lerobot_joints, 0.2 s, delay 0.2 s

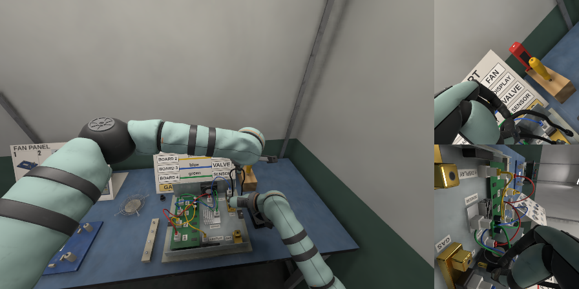R joints 20 14 -18 105 66 -70 -67, 498 -49 108, 72 16 -67, -14 99 8, 1, tips 13 28 104, 14 47 105, 5 36 54. L joints 104 25 -84 89 95 -100 130, 507 -58 268, 0 -1 -100, -99 -15 0, 0, tips 15 -32 91, 16 -46 92, 5 -37 53. Torso joints 296. Base. Camera 123 2 643, 82 3 -57, 3 -100 0
{"right_j1.pos": 20.2, "right_j2.pos": 13.6, "right_j3.pos": -18.0, "right_j4.pos": 105.0, "right_j5.pos": 66.0, "right_j6.pos": -69.7, "right_j7.pos": -67.1, "right_grip.pos": 1, "right_thumb_x.pos": 13.1, "right_thumb_y.pos": 28.1, "right_thumb_z.pos": 104.2, "right_index_x.pos": 13.6, "right_index_y.pos": 46.5, "right_index_z.pos": 105.3, "right_middle_x.pos": 5.4, "right_middle_y.pos": 36.5, "right_middle_z.pos": 54.3, "left_j1.pos": 104.1, "left_j2.pos": 24.5, "left_j3.pos": -84.5, "left_j4.pos": 89.5, "left_j5.pos": 95.2, "left_j6.pos": -100.4, "left_j7.pos": 129.9, "left_grip.pos": 0, "left_thumb_x.pos": 14.5, "left_thumb_y.pos": -31.9, "left_thumb_z.pos": 90.6, "left_index_x.pos": 15.5, "left_index_y.pos": -46.2, "left_index_z.pos": 91.8, "left_middle_x.pos": 5.5, "left_middle_y.pos": -37.5, "left_middle_z.pos": 52.8, "t1.pos": 296.2, "forward.pos": 0.0, "left.pos": 0.0, "turn_left.pos": 0.0}

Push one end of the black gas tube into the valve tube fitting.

{"right_j1.pos": 19.2, "right_j2.pos": 12.5, "right_j3.pos": -17.5, "right_j4.pos": 103.5, "right_j5.pos": 66.0, "right_j6.pos": -68.8, "right_j7.pos": -69.7, "right_grip.pos": 0, "right_thumb_x.pos": 14.5, "right_thumb_y.pos": 40.2, "right_thumb_z.pos": 100.8, "right_index_x.pos": 15.5, "right_index_y.pos": 34.9, "right_index_z.pos": 100.6, "right_middle_x.pos": 5.4, "right_middle_y.pos": 37.5, "right_middle_z.pos": 52.6, "left_j1.pos": 102.8, "left_j2.pos": 24.0, "left_j3.pos": -85.2, "left_j4.pos": 89.4, "left_j5.pos": 93.5, "left_j6.pos": -99.5, "left_j7.pos": 130.3, "left_grip.pos": 0, "left_thumb_x.pos": 15.4, "left_thumb_y.pos": -38.8, "left_thumb_z.pos": 86.9, "left_index_x.pos": 16.6, "left_index_y.pos": -39.4, "left_index_z.pos": 87.8, "left_middle_x.pos": 5.5, "left_middle_y.pos": -37.5, "left_middle_z.pos": 52.7, "t1.pos": 296.7, "forward.pos": 0.0, "left.pos": 0.0, "turn_left.pos": 0.0}
